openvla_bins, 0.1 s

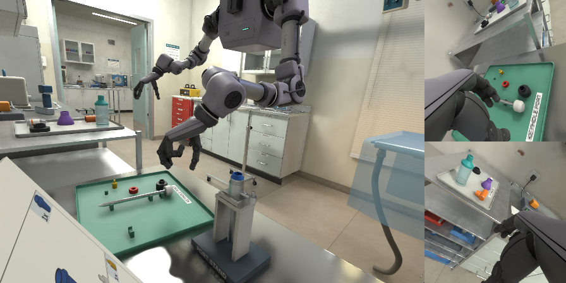R -350 -241 1159, -7 96 26, -82 9 -57, 96, tips 15 -12 123, 26 105 124, 5 106 125, -16 106 122, -40 102 103. L -84 60 569, -8 97 24, 99 11 -9, 47, tips 15 -16 125, 23 -78 125, 5 -78 126, -11 -40 66, -27 -38 59. Base. Camera 327, 7 -96 -26

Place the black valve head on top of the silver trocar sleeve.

128 128 128 128 128 128 255 128 128 128 128 128 128 128 128 128 128 128 128 128 128 128 118 133 143 129 127 128 124 128 128 128 128 128 128 128 128 128 128 128 128 128 128 128 128 128 128
